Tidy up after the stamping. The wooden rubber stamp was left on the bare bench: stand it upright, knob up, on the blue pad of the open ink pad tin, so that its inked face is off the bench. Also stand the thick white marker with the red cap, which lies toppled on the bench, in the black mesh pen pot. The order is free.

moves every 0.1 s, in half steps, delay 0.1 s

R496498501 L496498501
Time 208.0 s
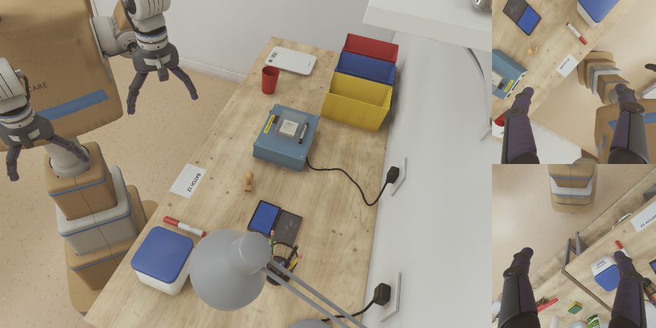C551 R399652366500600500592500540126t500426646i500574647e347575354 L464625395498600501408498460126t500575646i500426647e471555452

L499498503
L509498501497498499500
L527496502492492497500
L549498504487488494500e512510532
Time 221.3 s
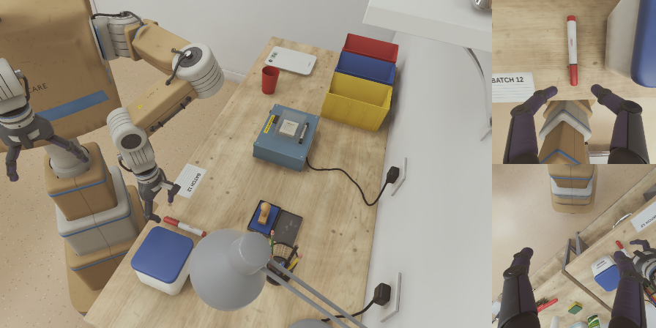C551 R399652366500600500592500540126t500426646i500574647e347575354 L457702371511599495462499407053t500535646i500466646e483607401

hold
hold
Lt500495500i500505500
hold
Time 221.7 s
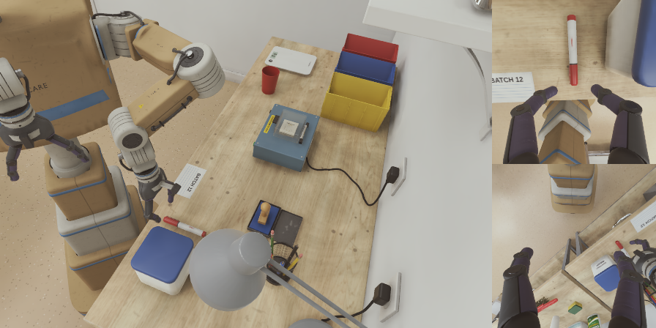C551 R399652366500600500592500540126t500426646i500574647e346575354 L457703372511599494463499407051t500534646i500466646e484607401

Lt500495500
Lt500498500i500503500
Lt500495499i500508499
Lt500499500i500502500
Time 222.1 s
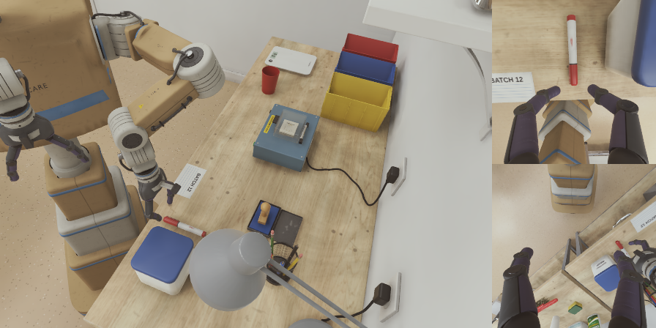C551 R399652366500600500592500540126t500426646i500574647e346575354 L457703372511599494463499407040t500529646i500472646e484607401

Li500499500
hold
hold
hold
L498520501
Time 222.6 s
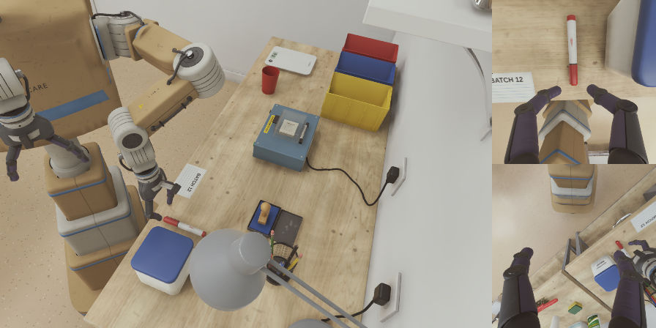C551 R399652366500600500592500540126t500426646i500574647e346575354 L457703372511599494463499407040t500529646i500472646e484607401

L498542501
L501548502
L503546501
L503536503
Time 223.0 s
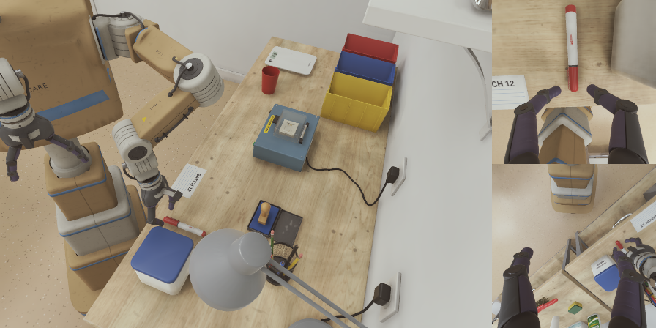C551 R399652366500600500592500540126t500426646i500574647e347575354 L458713371511599494463499407040t500529646i500472646e483615399

L501526504
L499512503
L496502501
hold
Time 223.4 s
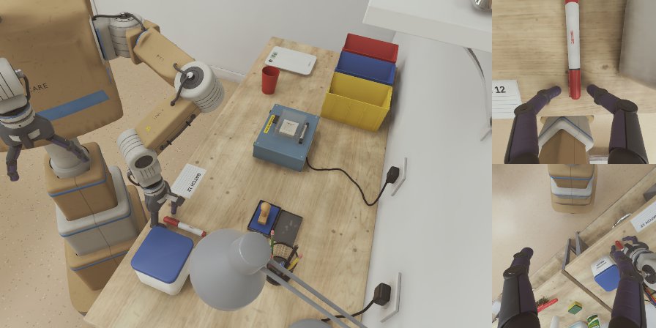C551 R399652366500600500592500540126t500426646i500574647e346575354 L458717372511599494463499407040t500529646i500472646e483617399

hold
Lt500495500i500504500
hold
Lt500495500
Lt500495500i500504500
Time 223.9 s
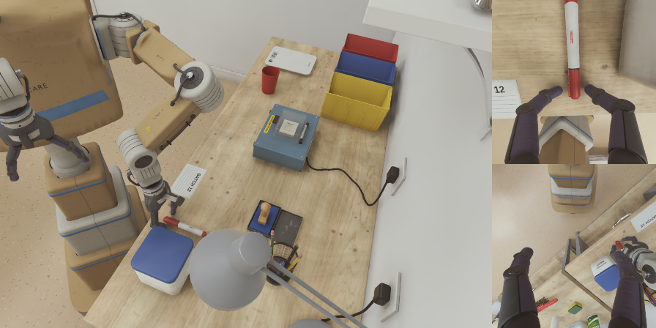C551 R399652366500600500592500540126t500426646i500574647e346575354 L458717372511599494463499407032t500524646i500475646e483617399

Lt500495500i500504500
Lt500495500
Lt500495500i500504500
Lt500496500
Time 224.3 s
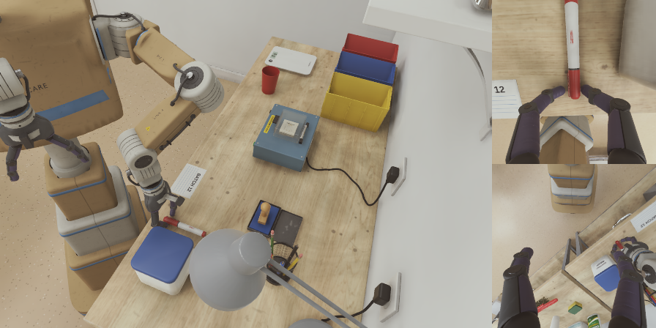C551 R399652366500600500592500540126t500426646i500574647e346575354 L458717372511599494463499407022t500518646i500479646e483617399

Lt500495500i500504500
Lt500495500i500504500
Lt500499500i500502500
Lt500496498i500508497
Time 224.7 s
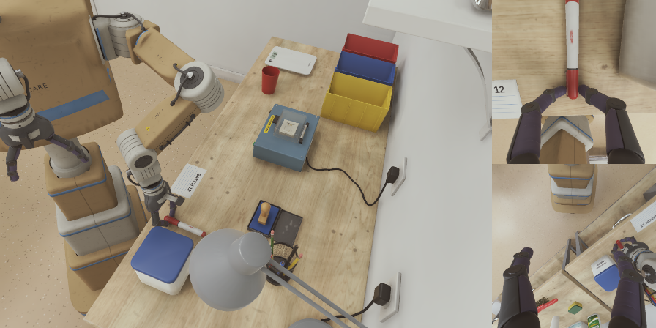C551 R399652366500600500592500540126t500426646i500574647e346575354 L458717372511599494463499407017t500514646i500480647e483617399

Lt500492496i500514495
Lt500490495i500516494
Lt500489496
Lt500490496
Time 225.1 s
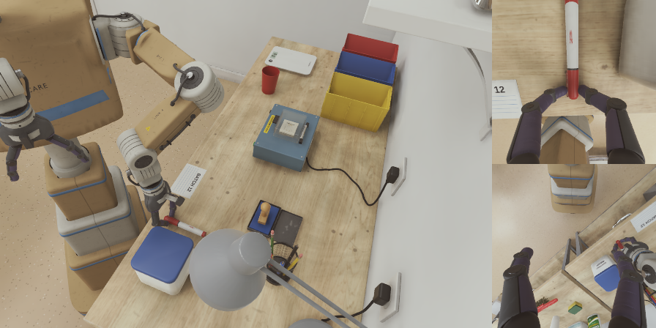C551 R399652366500600500592500540126t500426646i500574647e346575354 L458717372511599494463499407015t500514645i500482646e483617399

hold
Li500516494
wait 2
L498466501491490506500
L500436500485480510500
L506430500481476512500
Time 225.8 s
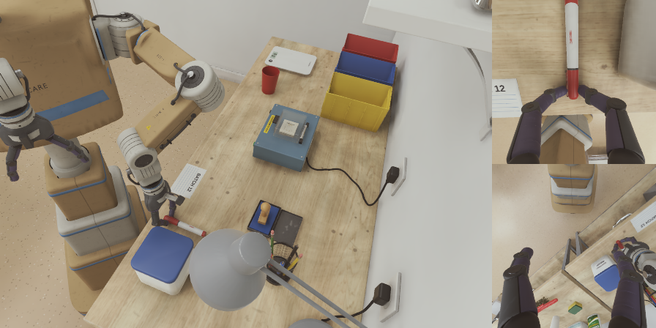C551 R399652366500600500592500540126t500426646i500574647e346575354 L458712371509599490467494406015t500514646i500482646e487614404

L510436498481476512500
L517448495481476512500
L526456490483474511500
L528460489483476511500
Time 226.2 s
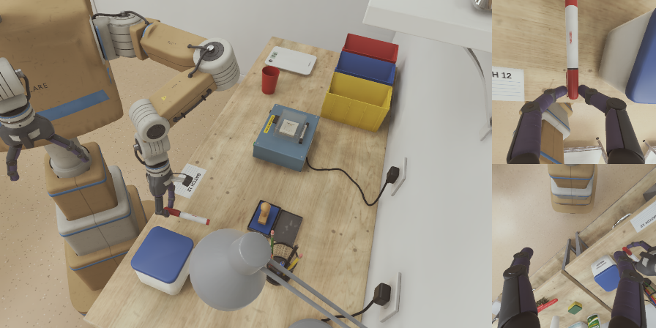C551 R399652366500600500592500540126t500426646i500574647e346575354 L462700370503597477486478403015t500514646i500482646e495609416

L524462491483478511500e526488554
L513474495488486507500
L502488499
hold
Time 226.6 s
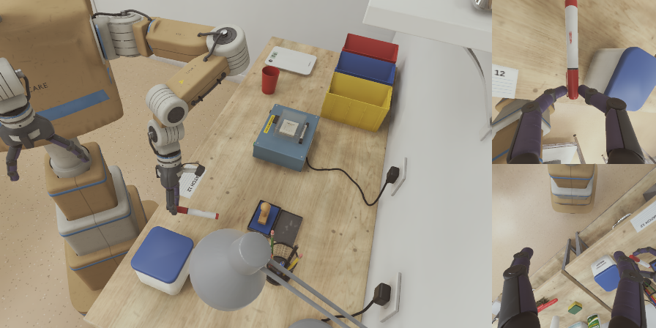C551 R399652366500600500592500540126t500426646i500574647e346575354 L466694368500595468501468405015t500513646i500482646e499607423

hold
L511476496491488506500
L527454492481476512500
L533444491478470515500
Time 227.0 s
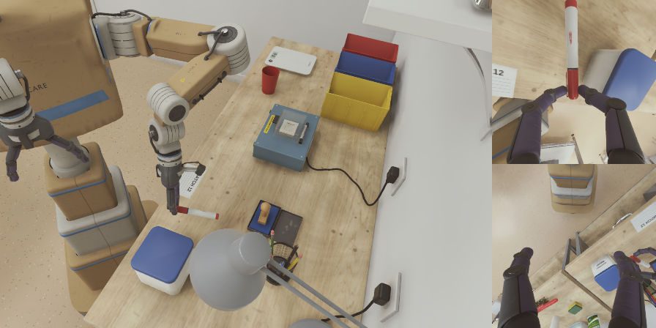C551 R399653366500600500592500540126t500426646i500574647e346575354 L468691367500593464507464407015t500514646i500482646e501607430

L533444491477470513500
L532446489477472513500
L532446488477472513500
L532446488477470513500
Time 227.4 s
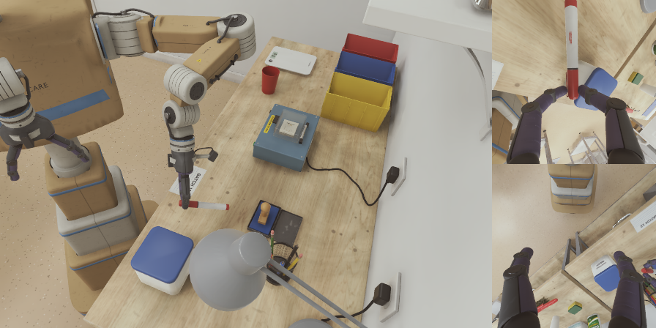C551 R399652366500600500592500540126t500426646i500574647e346575354 L476680365500586448531451419015t500513646i500482646e504607443

L532448489477472513500
L532446489477472513500
L532448489477472513500
L532450488477472513500
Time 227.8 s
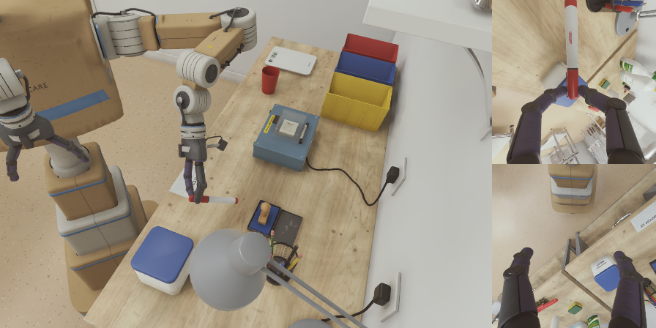C551 R399652366500600500592500540126t500426646i500574647e346575354 L483669362504576435552443436015t500513646i500482646e505609453

L532450488477470513500
L532452488477470513500
L530456488477472513500
L534460489477472513500
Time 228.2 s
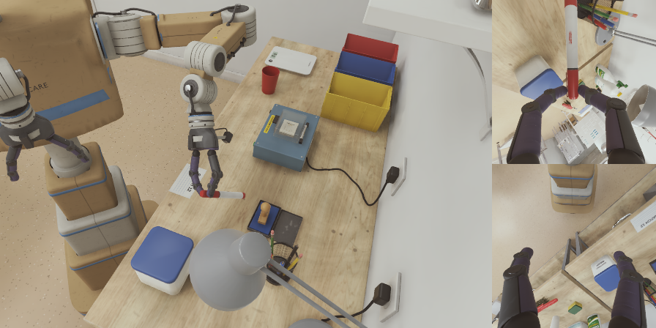C551 R399652366500600500592500540126t500426646i500574647e346575354 L491659358512565425570441460015t500513646i500482646e504610459

L536462488477470513500
L535468486477472513500
L537472484477472513500
L538476483477472513500
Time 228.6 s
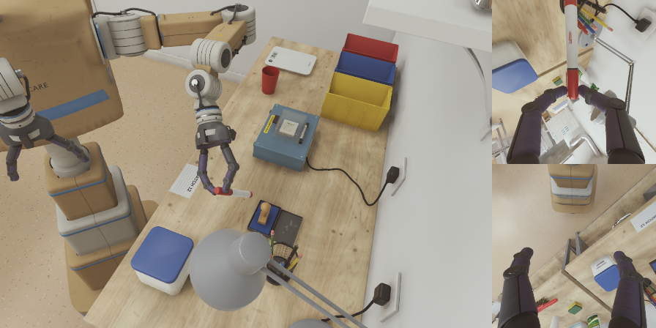C551 R399652366500600500592500540126t500426646i500574647e346575354 L499652355522554419582445486015t500513646i500482646e504612461

L541478484477470513500
L542482486477470511500
L541484484477470511500e499500492
L539490485477472513500
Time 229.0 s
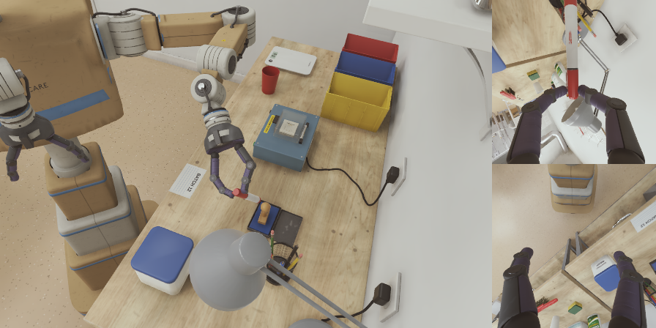C551 R399652366500600500592500540126t500426646i500574647e346575354 L509648351535543417587453513015t500513646i500482646e504612460

L542492481477472513500
L539494480477472513500
L539492480477470513500
L540492482477470513500
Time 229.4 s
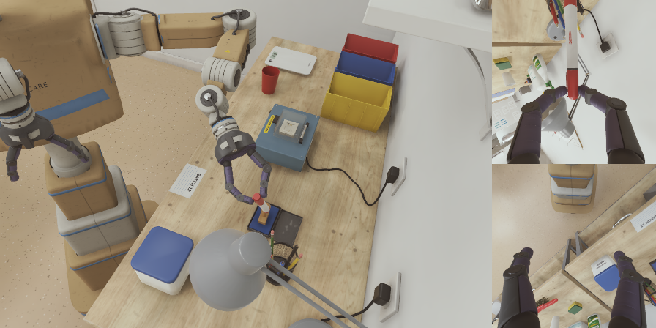C551 R399652366500600500592500540126t500426646i500574647e346574354 L519647346549534420586467539015t500513646i500482646e505613455

L542492481477470511500
L542492481477472511500
L542492481477472513500
L542494481477472513500
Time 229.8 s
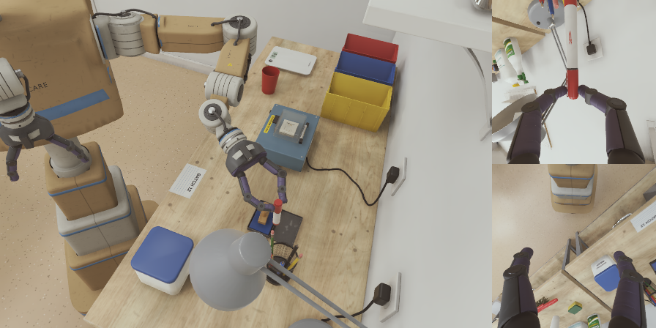C551 R399652366500600500592500540126t500426646i500574647e346574354 L529646341563526427578484561015t500513646i500482646e505614448

L541494484479472512500
L524492491486482508500e496500469
L506494498e499494486
hold
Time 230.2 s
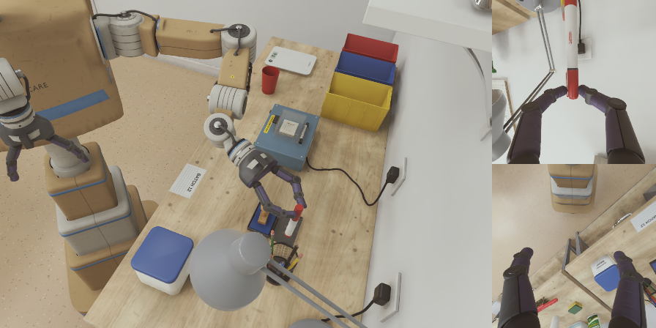C551 R399653366500600500592500540126t500426646i500574647e346575354 L537646338572523434568498573015t500513646i500482646e504614442

hold
L496536501
L496576501
L496590501
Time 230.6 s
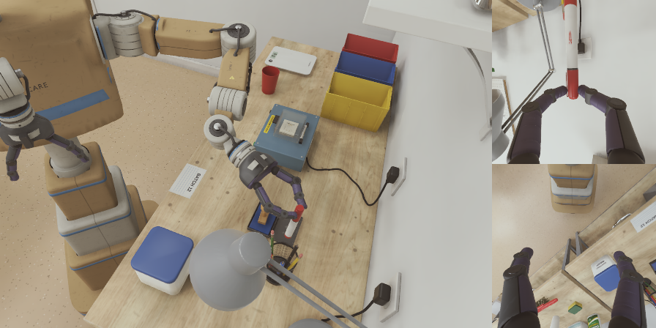C551 R399652366500600500592500540126t500426646i500574647e346575354 L537651338572523434568498574015t500513646i500482646e504617441

L494588502
L493588505e492530469
L491586506e490530463
L493572505
